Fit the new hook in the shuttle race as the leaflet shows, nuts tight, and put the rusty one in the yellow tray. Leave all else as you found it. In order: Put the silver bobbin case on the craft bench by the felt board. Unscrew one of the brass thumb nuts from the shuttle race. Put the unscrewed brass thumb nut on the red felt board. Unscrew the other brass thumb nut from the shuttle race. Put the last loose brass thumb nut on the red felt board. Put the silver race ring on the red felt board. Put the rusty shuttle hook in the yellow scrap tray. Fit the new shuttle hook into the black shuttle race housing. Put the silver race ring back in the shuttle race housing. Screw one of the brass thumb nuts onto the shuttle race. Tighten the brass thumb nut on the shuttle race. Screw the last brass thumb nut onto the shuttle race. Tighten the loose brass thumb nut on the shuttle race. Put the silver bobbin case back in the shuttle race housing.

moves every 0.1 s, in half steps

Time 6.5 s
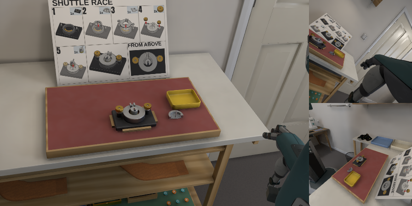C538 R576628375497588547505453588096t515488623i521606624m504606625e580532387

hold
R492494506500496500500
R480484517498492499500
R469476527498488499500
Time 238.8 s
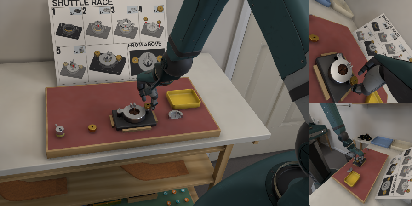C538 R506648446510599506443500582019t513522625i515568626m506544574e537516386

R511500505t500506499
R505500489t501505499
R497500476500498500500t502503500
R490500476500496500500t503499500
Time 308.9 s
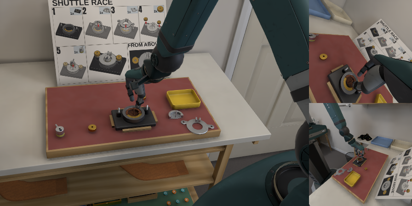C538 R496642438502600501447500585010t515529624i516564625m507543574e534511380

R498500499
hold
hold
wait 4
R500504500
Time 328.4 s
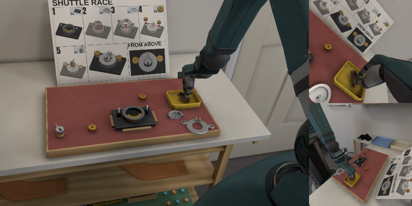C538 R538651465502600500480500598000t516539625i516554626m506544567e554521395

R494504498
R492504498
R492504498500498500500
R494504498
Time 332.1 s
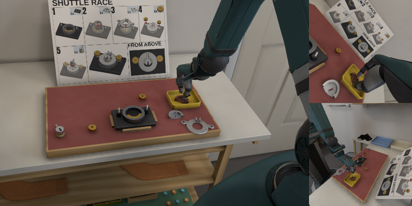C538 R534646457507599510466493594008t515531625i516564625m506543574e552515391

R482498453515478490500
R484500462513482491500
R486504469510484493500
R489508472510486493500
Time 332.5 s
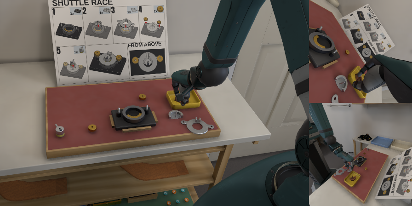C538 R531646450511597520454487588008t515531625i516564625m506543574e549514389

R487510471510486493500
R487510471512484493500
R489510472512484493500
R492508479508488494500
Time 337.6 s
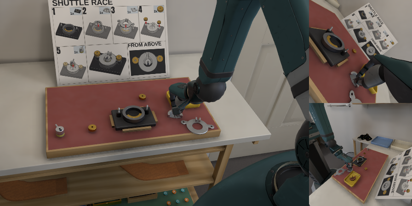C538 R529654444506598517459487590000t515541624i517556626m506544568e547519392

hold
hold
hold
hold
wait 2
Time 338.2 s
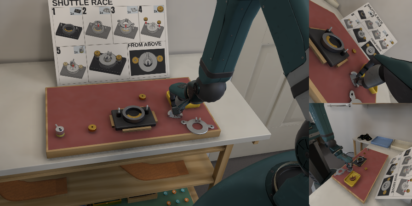C538 R529654444505598517459487590000t515541624i517556626m506544568e547519392

R498492499
R498484499500500500500
R498476499
R499472498
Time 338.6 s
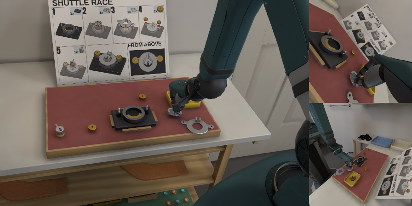C538 R529651444505598517459487590000t515541624i517556626m506544568e547517391

R498468499
R498470499500498500500
R498474499
R496478499
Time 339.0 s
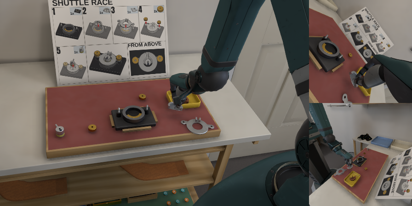C538 R528645444505598517459487590000t515541624i517556626m506544568e548512387

R484482497500496500500
R471486494500494500500
R460486493500490500500
R454484493500490500500
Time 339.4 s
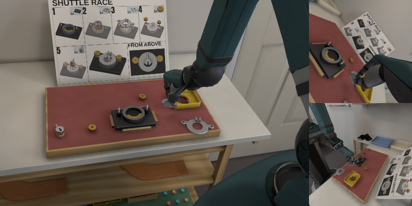C538 R522641443505598517454487588000t515541624i517556626m506544568e546510384

R457486492500490500500
R460488493500492500500
R462492493500492500500
R463496491500492500500
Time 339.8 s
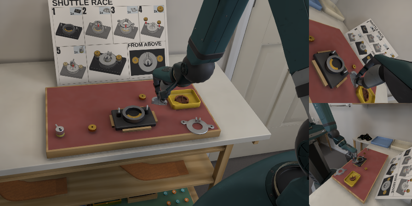C538 R514639441504598518449487585000t515541624i517556626m506544568e543508381

R457500490500490500500
R451502488499490502500
R447500489499488502500
R447500489500488500500
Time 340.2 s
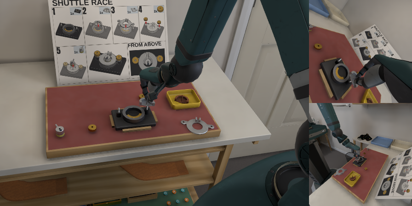C538 R505639439502598518443487581000t515541624i517556626m506544568e539509380

R453500490500490500500
R461502491499492502500
R474506495
R485512496
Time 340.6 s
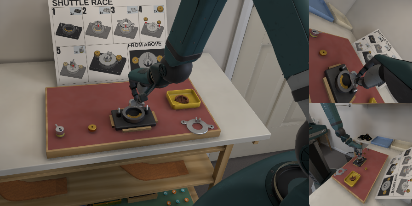C538 R498640438501598518439487578000t515541624i517556626m506544568e535510379

R490518497500498500500
R493522496
R493520496500498500500
R494516498
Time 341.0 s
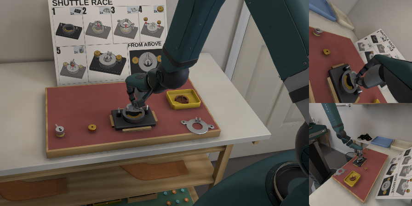C538 R496644437501598518438487577000t515541624i517556626m506544568e533513381

R496510499
hold
hold
hold
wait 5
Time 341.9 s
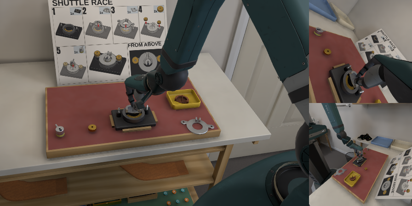C538 R496645437501598518438487577000t515541624i517556626m506544568e532514382

R500500500502494494500
R499500502505490491500
R499500502507486490500
R500500500507488492500
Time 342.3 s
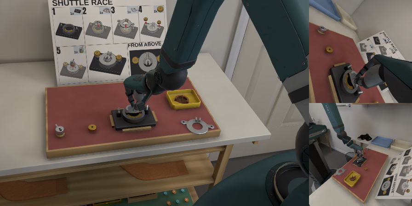C538 R496645437504598521433488573000t515541624i517556626m506544568e532514382

R500500500504492493500
hold
hold
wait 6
R499502498
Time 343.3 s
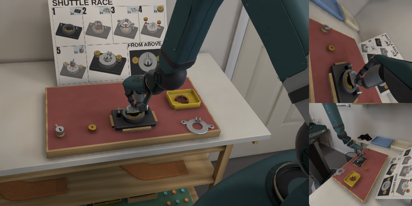C538 R496645438507597522430489570000t515541624i517556626m506544568e532514382

R499504498500500500500
hold
R500504500
R500506500
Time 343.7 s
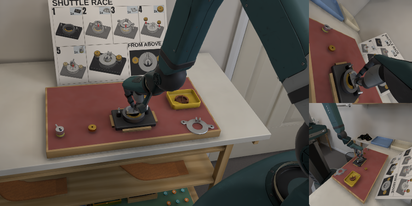C538 R496646437506597522430488570000t515541624i517556626m506544568e532515382

R500506500
R500506500
R500506500
hold
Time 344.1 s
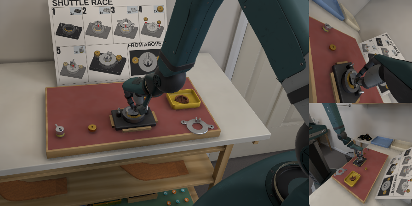C538 R496647437506597522430489570000t515541624i517556626m506544568e531516383

hold
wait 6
R500500500
hold
R502498501500502500500
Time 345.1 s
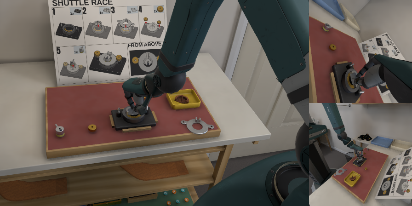C538 R496647437506597522430488570000t515541624i517556626m506544568e531516383

R501500502498502501500
R501500502498504501500
hold
R502500501
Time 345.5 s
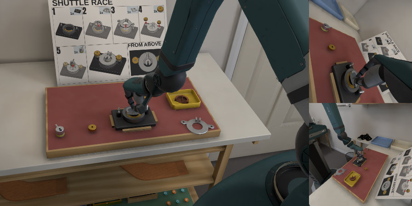C538 R496647438506598521431489572000t515541624i517556626m506544568e532516383

R500502500
R500506500
R499506502
hold
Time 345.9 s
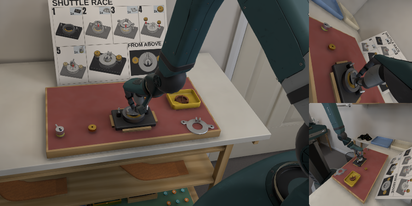C538 R496648438506598521431489572000t515541624i517556626m506544568e531516383

hold
Ri500494498
Rt502506499m500500499
Rt502507498i501492497m500501498
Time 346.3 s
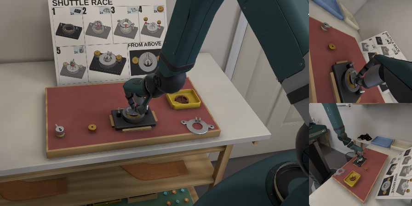C538 R496648438506598521431489572000t515541624i516556625m506544568e531516383

Rt502508497m500500497
Rt502508497m500500497
Rm500500497
Rt502508498m500501498
hold
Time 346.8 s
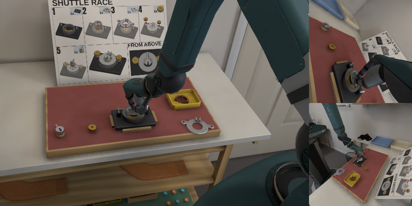C538 R496648438506598521431489572000t515541624i516555625m507545563e531516383

R500500500499504504500
R502500501496508505500
R502500501494510507500
R499500502493512508500t502507498i501494498
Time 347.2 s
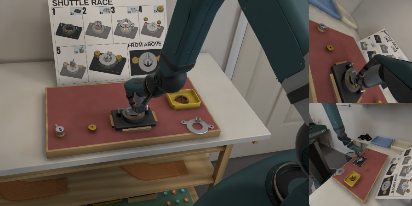C538 R497648438503598518436488576000t515541625i516555625m507545563e532516383

R499500502493512508500t502504499i501496499m500500501
R502500501494510507500m500499502
R502500501496506505500m500499503
hold
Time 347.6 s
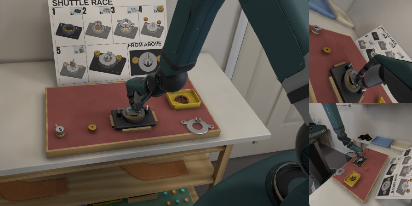C538 R497648438500599514441488580000t515541625i517556625m507544565e532516384

Rm500500502
R500500500500500500500m500500502
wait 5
Rt501504499i500496499
Rt501502500i500499500
Rt500499500i500501500
Rt500497500i500503500
Rt500495500i500505500
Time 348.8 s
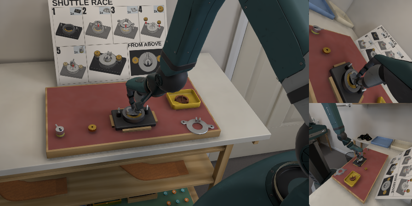C538 R497648438500599514441488580000t515539625i516557626m507544568e532516384

Rt500488499i499510499m500500502
Rt500490500i499507500m500499504
Rt500494500i499504500
Rm500499503
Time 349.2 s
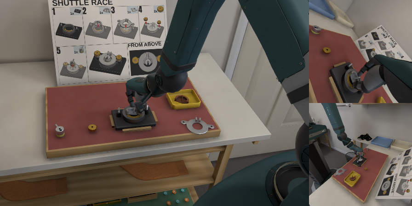C538 R497648438500599514441488580010t515529625i515565626m507543571e532516384

Rm500500502
Ri500499500m500500502
hold
Rm499501502
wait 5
R496498499
R494494498502500501500
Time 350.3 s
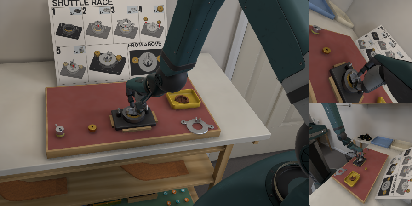C538 R497648438500599514441488580010t515529625i516565626m506544574e532516383

R492492500503498503500
R492492500
R486496498501500502500
R480500496501500504500
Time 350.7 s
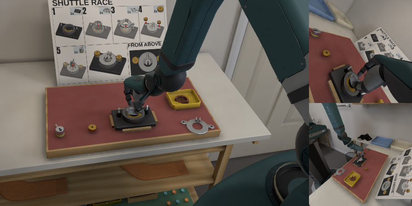C538 R494647438498599516441486579010t515529625i516565626m506544574e531516383

R478502496
R478502498501498504500
R484504497
R490508497
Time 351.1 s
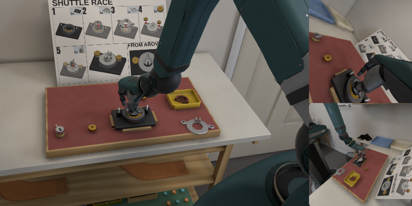C538 R490647437495599517441484579010t515529625i516565626m506544574e529517383

R494506500
hold
R497500503
hold
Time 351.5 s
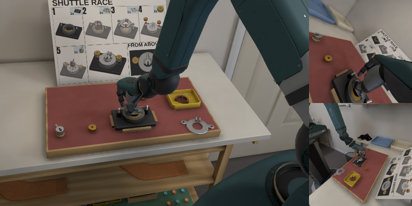C538 R489648437495599516440484579010t515529625i516565626m506544574e529518383

R499502504
R498502506t501500499
hold
R497500503
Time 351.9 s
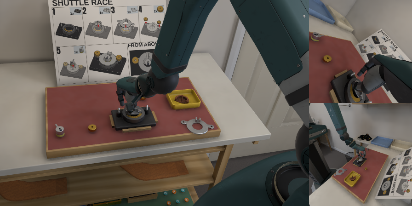C538 R489648438495599516440484579012t515527625i516565626m506544574e529518383

Rt500503499
hold
R499500502t500504499
Rt500505500
hold
Rt500506499
hold
Rt500506499
Rt500507499
hold
R500500500
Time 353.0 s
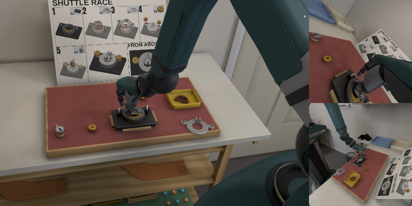C538 R489648438495599516440484579012t515528625i516565626m506544574e529518383

R501500498t500507498
R501500496t500507498
R503498497
R503492497500500500500
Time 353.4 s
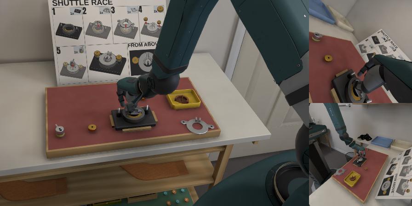C538 R489648437495599516440484579008t515531624i516565626m506544574e529518383

R505484497
R505480497498500499500t501502500
R504482499t500498501
R508488500498502499500t500495501
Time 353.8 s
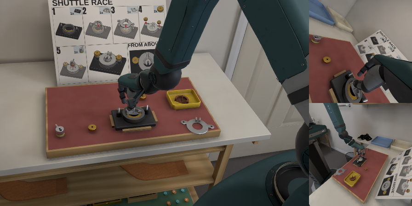C538 R490644437496599516441485579006t515533624i516565626m506544574e530515381

R512494501498502499500
R517494505498504499500
R519496506498504499500
R517496505
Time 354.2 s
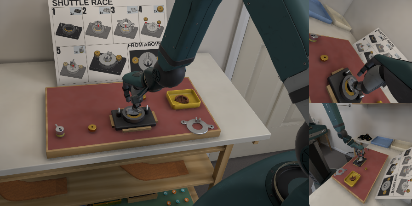C538 R494643437496599515443486581010t515529624i516565626m506544574e532513381

R516496503499502498500
hold
hold
R502500501
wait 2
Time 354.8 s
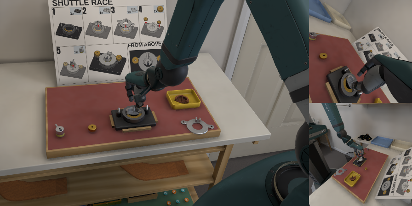C538 R496643438498599514443487581010t515529624i516565626m506544574e533513381

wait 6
R499506502494500498500
R499512504489500495500
R500516508486500492500
R500516508484500489500
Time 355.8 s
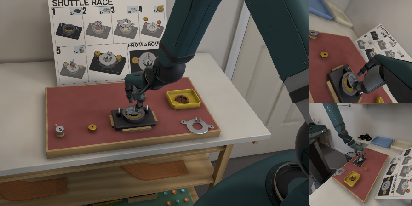C538 R495644438500600510443492582010t515529624i516565626m506544574e533514382

R500516506484500489500
R498514506486500492500
R499508504491500495500
hold
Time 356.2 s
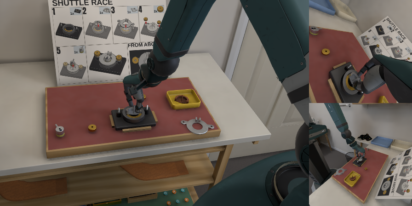C538 R495648439507600499443504582010t515529624i516565626m506544574e532516383

hold
Rt500505500i500494500
hold
Ri500494500
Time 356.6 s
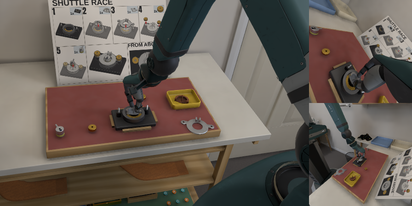C538 R496648439507600499443505582004t515533624i516560626m506544575e532516383

Rt500504500i501494500
Rt500503500i501494500
Rt500503500i501494500
Rt500504500i501495499
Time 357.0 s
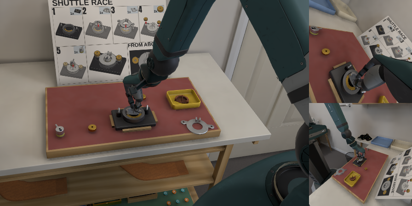C538 R496648439507600499443505582000t515536624i516554626m506544575e532516383

Rt500504500
Rt500502499i500496498m500500499
Rt501506498i501492498m501500497
Rt501507497i501491497
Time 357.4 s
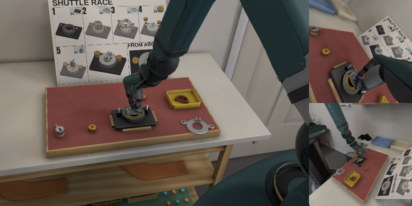C538 R496648439507600499443505582000t515537624i516552626m506544573e532516383

Rm500500497
Rt501508498i502491497m500500497
Ri501494498m500500497
Rm500500497
